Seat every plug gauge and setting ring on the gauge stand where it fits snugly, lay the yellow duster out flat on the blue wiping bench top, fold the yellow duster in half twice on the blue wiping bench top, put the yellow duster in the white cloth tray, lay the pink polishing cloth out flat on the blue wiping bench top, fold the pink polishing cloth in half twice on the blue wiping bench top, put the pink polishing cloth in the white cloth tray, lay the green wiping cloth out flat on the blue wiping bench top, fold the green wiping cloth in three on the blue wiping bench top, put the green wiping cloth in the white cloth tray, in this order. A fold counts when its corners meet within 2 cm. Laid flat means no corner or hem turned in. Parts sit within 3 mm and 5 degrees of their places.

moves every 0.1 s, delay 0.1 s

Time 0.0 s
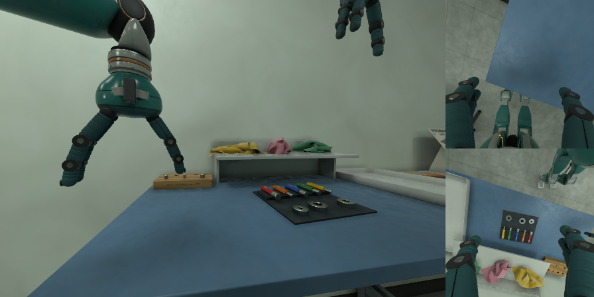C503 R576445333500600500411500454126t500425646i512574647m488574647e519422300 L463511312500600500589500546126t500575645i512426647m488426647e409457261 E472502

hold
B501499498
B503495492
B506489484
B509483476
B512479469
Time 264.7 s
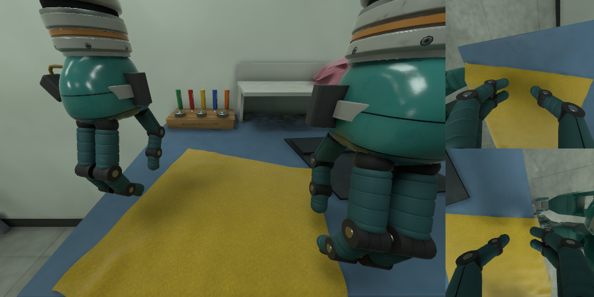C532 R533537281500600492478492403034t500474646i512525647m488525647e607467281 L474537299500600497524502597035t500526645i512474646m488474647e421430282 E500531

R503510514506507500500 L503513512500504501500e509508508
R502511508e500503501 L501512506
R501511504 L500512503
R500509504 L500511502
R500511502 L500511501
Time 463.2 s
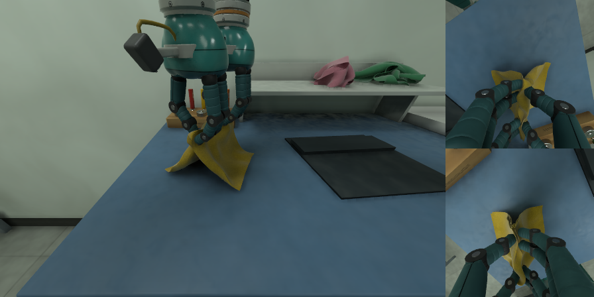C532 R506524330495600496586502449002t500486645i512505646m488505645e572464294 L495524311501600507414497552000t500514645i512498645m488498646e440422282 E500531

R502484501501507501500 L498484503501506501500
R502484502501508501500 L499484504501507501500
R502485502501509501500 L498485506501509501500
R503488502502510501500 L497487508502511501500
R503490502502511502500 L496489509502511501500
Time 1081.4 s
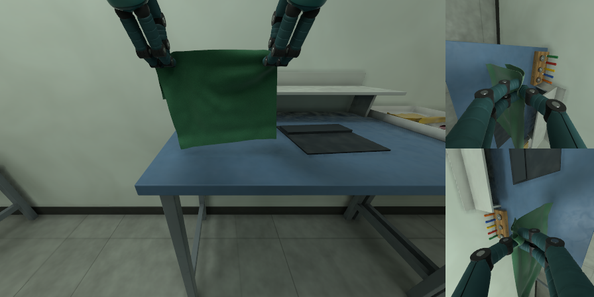C529 R524494333495574567501567425000t500492646i512505647m488505646e599458278 L472494332505574567500433574000t500507647i512494647m488495648e400433271 E500529

hold
R500500500
hold
hold
hold
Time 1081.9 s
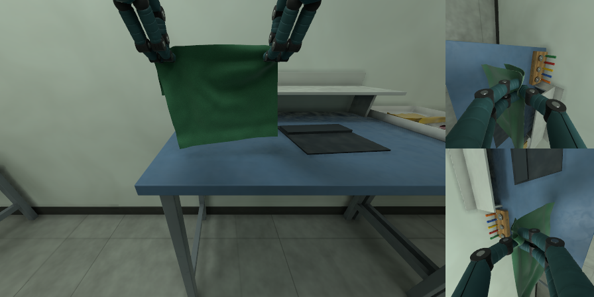C529 R524494333495574567501567426000t500492646i512505647m488505646e599458278 L472494332505574567500433574000t500507647i512494647m488495648e400433271 E500529

hold
hold
hold
hold
hold
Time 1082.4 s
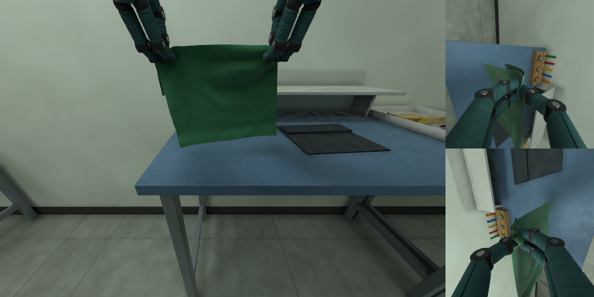C529 R524494333495574567501567426000t500492646i512505647m488505646e599458278 L472494332505574567500433574000t500507647i512494647m488495648e400433271 E500529

hold
hold
hold
hold
hold
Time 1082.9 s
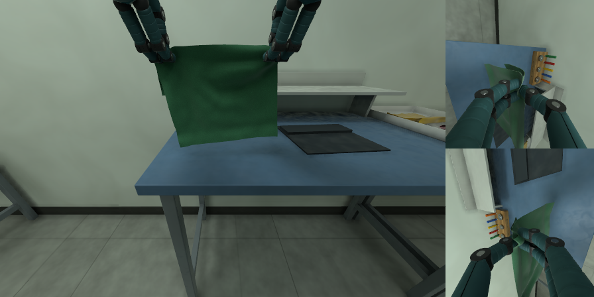C529 R523494333495574567501567426000t500492646i512505647m488505646e599458278 L472494332505574567500433574000t500507647i512494647m488495648e400433271 E500529

hold
hold
R500501495 L500500496
R500502490499500500500 L500500492499500500500
R500502485498500500500 L500499487498500500500
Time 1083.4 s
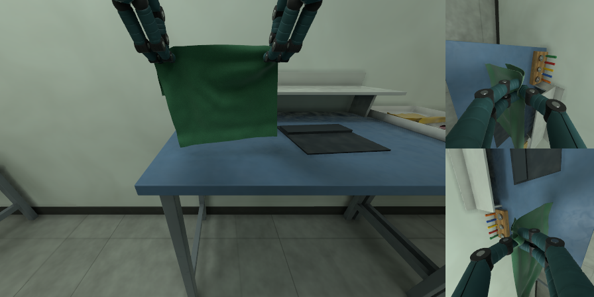C529 R523494331495575566501566425000t500492646i512505647m488505646e600458277 L472494331505575567499433575000t500507647i512494647m488495648e400433270 E500529

R500503482497500500500 L501499482497500500500
R500505480497501500500 L502500479497500500500
R500506480497500500500 L502500479497500500500
R501505480497500500500 L501500479497500500500
R502504480497500500500 L501499479497500500500
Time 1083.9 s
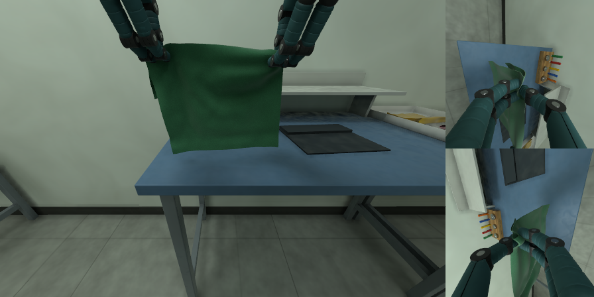C529 R523496322495578563501563422000t500492646i512505647m488505646e600458277 L473494321505578563499437578000t500507647i512494647m488495648e399431269 E500529

R502504481497500500500 L500499480497500500500
R503504480497500500500 L500499481496500500500
R502504479496500500500 L500499481496500500500
R502504478496500500500 L501500481497500500500
R502506479497500500500 L501502480497500501500
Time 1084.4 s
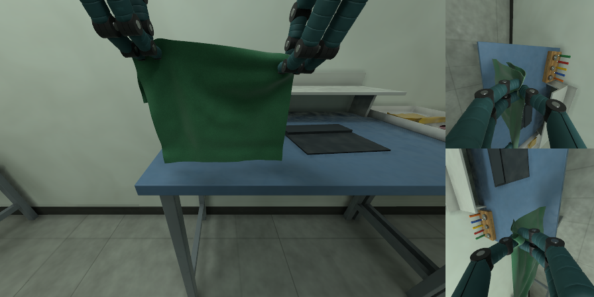C529 R524499309494581558500558418000t500492646i512505647m488505646e602458276 L473493309505581558500442581000t500507647i512494647m488495648e398429267 E500529

R502507480497500500500 L502505480496500501500
R501510482496501500500 L502508481496500500500e502497499
R501513485495501500500 L501511484496500500500
R500516487495500500500 L499513487496500500500
R500519488495499500500 L498517489495500500500
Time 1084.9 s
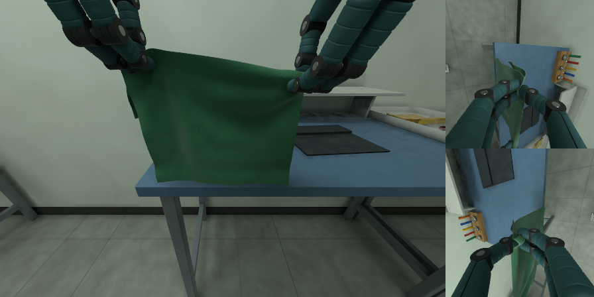C529 R525504301494585553500553415000t500492646i512505647m488505646e603459275 L474498300505585553500447585000t500507647i512494647m488495648e399429266 E500529

R500519492496500500500 L498518492496500500500
R500519495496500499500 L499520494496500500500
R500521498496500499500 L499520497496500500500
R500520500496500500500 L500519500496500500500
R500516501 L500515501497499500500
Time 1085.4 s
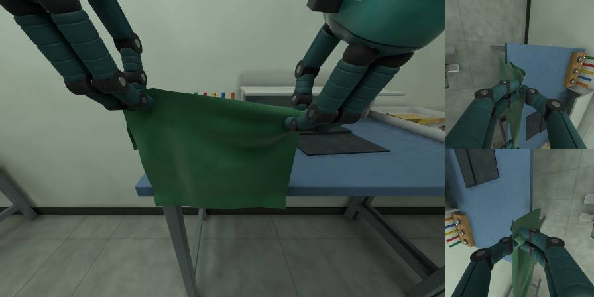C529 R525516297495589545500545411000t500492645i512505647m488505646e602467276 L474509297505589546500454589000t500507647i512494647m488495648e399434270 E500529

R500511502498500500500 L500511501498499500500
R500506501 L500505501499500500500
hold
L499500500
hold
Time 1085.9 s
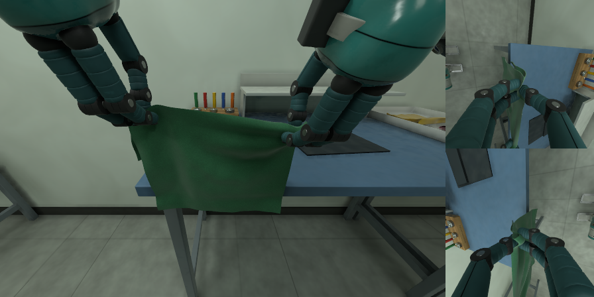C529 R525519297495590544500544410000t500492645i512505647m488505646e602469276 L474512297505590544500456590000t500507647i512494647m488495648e400436271 E500529

hold
hold
hold
hold
hold
